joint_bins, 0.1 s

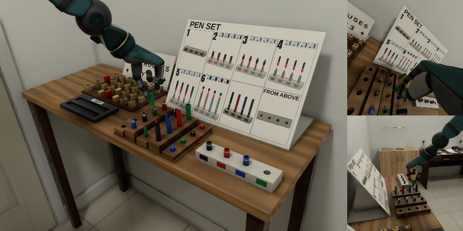R joints 5 21 118 4 0, 590 -28 940, 0 0 -100, 100 -8 0, 2, tips 15 35 124, 16 57 125, 7 45 63. Torso joints 605. Camera 322 -692 1257, 39 78 -48, 88 -48 -7

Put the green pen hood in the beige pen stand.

135 133 120 130 127 0 128 128 128 128 128 128 128 128 128 128
